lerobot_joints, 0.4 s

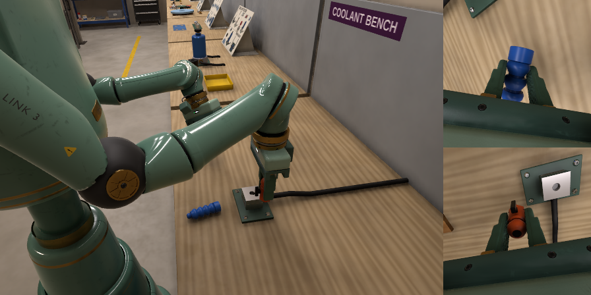R joints 28 -2 -25 74 53 -124 71, 457 -104 977, 0 0 -100, 6 100 0, 24. L joints 1 3 -1 97 54 -95 78, 402 173 940, 28 -38 -88, -68 57 -46, 31. Torso joints 549. Base. Camera 272 -537 1388, 17 82 -54, 97 -22 -3
{"right_j1.pos": 28.3, "right_j2.pos": -1.7, "right_j3.pos": -24.9, "right_j4.pos": 73.9, "right_j5.pos": 53.0, "right_j6.pos": -123.8, "right_j7.pos": 71.5, "right_grip.pos": 22, "left_j1.pos": 0.8, "left_j2.pos": 3.3, "left_j3.pos": -1.4, "left_j4.pos": 97.1, "left_j5.pos": 53.9, "left_j6.pos": -95.2, "left_j7.pos": 78.2, "left_grip.pos": 28, "t1.pos": 548.7, "forward.pos": 0.0, "left.pos": 0.0, "turn_left.pos": 0.0}

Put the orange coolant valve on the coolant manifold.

{"right_j1.pos": 32.2, "right_j2.pos": -8.2, "right_j3.pos": -31.5, "right_j4.pos": 67.3, "right_j5.pos": 51.4, "right_j6.pos": -121.3, "right_j7.pos": 77.9, "right_grip.pos": 13, "left_j1.pos": -1.8, "left_j2.pos": 7.2, "left_j3.pos": -4.3, "left_j4.pos": 100.0, "left_j5.pos": 54.6, "left_j6.pos": -84.7, "left_j7.pos": 60.4, "left_grip.pos": 0, "t1.pos": 548.1, "forward.pos": 0.1, "left.pos": 0.0, "turn_left.pos": 0.0}
